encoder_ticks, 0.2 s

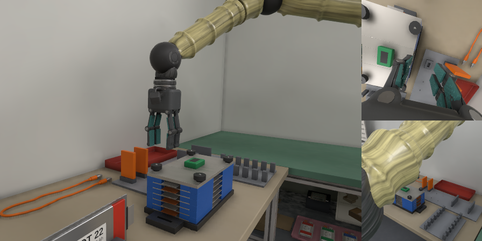R joints 109 17 47 85 -65 -57 -19, 827 -36 983, 1 -1 -100, 96 -28 1, 54. Torso joints 775. Base. Camera 596 612 1130, 27 -96 -13, -96 -27 3
3289,2238,2582,3019,1305,1403,1827,54,775,0,0,2048

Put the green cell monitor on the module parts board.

3315,2245,2573,3100,1291,1427,1881,54,775,0,0,2048
